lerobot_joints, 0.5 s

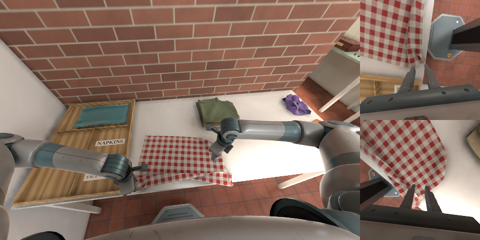R joints 52 52 -83 131 57 -87 42, 400 -236 904, 0 0 -100, 58 -81 0, 32. L joints 64 44 -113 139 46 -80 28, 313 192 874, 0 0 -100, -97 -26 0, 32. Torso joints 857. Base. Head -7 51. Camera 131 -9 1577, 63 -7 -78, -11 -99 0
{"right_j1.pos": 52.3, "right_j2.pos": 52.2, "right_j3.pos": -83.4, "right_j4.pos": 130.7, "right_j5.pos": 57.2, "right_j6.pos": -86.9, "right_j7.pos": 42.4, "right_grip.pos": 25, "left_j1.pos": 64.0, "left_j2.pos": 44.0, "left_j3.pos": -113.2, "left_j4.pos": 138.9, "left_j5.pos": 45.6, "left_j6.pos": -79.8, "left_j7.pos": 28.2, "left_grip.pos": 25, "t1.pos": 857.0, "forward.pos": 0.0, "left.pos": 0.0, "turn_left.pos": 0.0, "pan.pos": -6.5, "tilt.pos": 50.6}

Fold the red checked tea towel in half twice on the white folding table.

{"right_j1.pos": 58.2, "right_j2.pos": 41.0, "right_j3.pos": -85.9, "right_j4.pos": 122.9, "right_j5.pos": 60.4, "right_j6.pos": -88.6, "right_j7.pos": 22.4, "right_grip.pos": 25, "left_j1.pos": 63.1, "left_j2.pos": 44.7, "left_j3.pos": -110.8, "left_j4.pos": 138.3, "left_j5.pos": 46.9, "left_j6.pos": -80.4, "left_j7.pos": 37.8, "left_grip.pos": 25, "t1.pos": 857.8, "forward.pos": 0.0, "left.pos": 0.0, "turn_left.pos": 0.0, "pan.pos": -6.5, "tilt.pos": 50.6}
